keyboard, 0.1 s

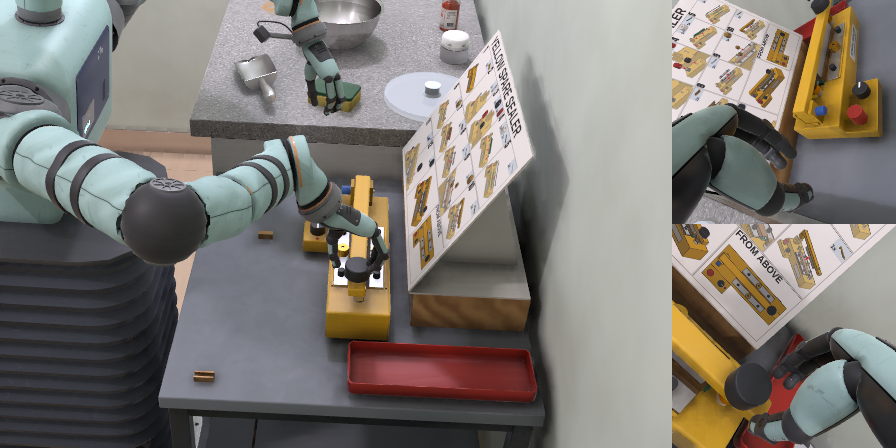R 58 823 1001, 1 100 0, 100 -1 -4, 37, tips 14 13 105, 18 63 106, 3 63 105. L 3 782 1406, 0 100 0, -68 0 73, 25, tips 13 -20 104, 18 -58 105, 4 -58 105. Base. Camera 1769, 2 60 80, 100 -4 0

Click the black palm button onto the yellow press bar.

R> a14 r1 s19 z9 thumb 0 1 0 L> x1
